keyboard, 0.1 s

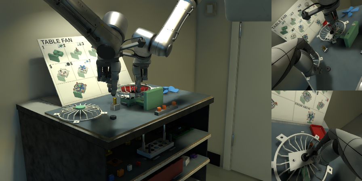R 6 284 1147, 0 100 1, -5 -1 100, 7, tips 16 33 134, 17 64 135, 7 48 77, -11 43 69. L -84 234 926, 0 100 0, 33 0 -94, 17, tips 15 -27 134, 16 -74 136, 7 -47 80, -11 -43 71. Camera 346, 0 25 97, 100 2 0

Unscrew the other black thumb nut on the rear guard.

R> s1 q13 x7 middle 0 0 -1
